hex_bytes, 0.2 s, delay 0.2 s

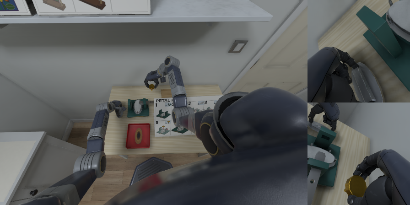R -13 597 529, 0 100 0, -97 0 24, 33, tips 14 23 124, 23 71 125, 6 71 125, -11 43 56, -22 41 51. L -270 761 421, -2 100 -5, -4 -5 -100, 46, tips 15 -5 124, 15 -89 125, 7 -43 74, -10 -40 66, -21 -39 59. Base. Head -27 57. Camera 787, 0 84 55, 100 0 0

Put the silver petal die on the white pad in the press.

800800800800800800CFB8008008008008008008008008008008008008008008007FF80B71C7FE80080EB238137407DA8108BB7DA8008007F38008007F38068067F3800800800800800
